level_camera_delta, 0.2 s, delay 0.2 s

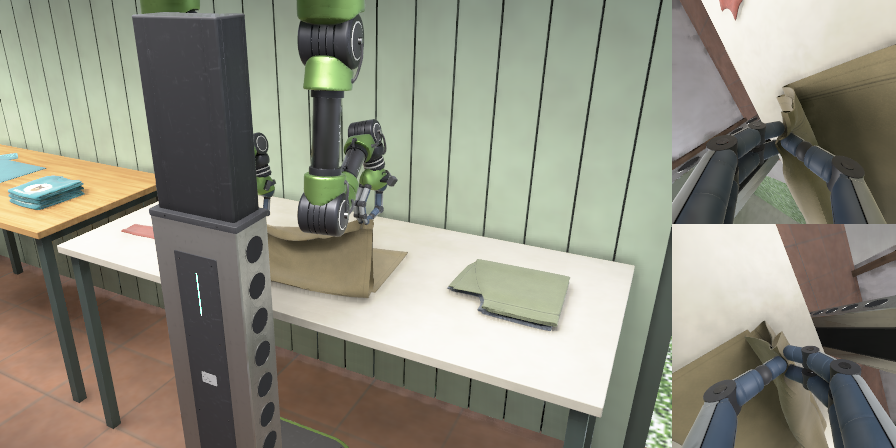R 72 637 1520, -22 88 -41, -70 -44 -57, 0, tips 0 -6 142, 12 8 144, -12 7 144. L -277 718 1723, -28 81 -52, 75 52 41, 0, tips 0 5 141, 12 -8 144, -12 -9 145. Base. Camera 856, -1 39 92, 100 2 0

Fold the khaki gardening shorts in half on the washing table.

R503500506t500516492i500485493m500486493 L501501502500500500500t500484492i500514493m500515493 B500500500
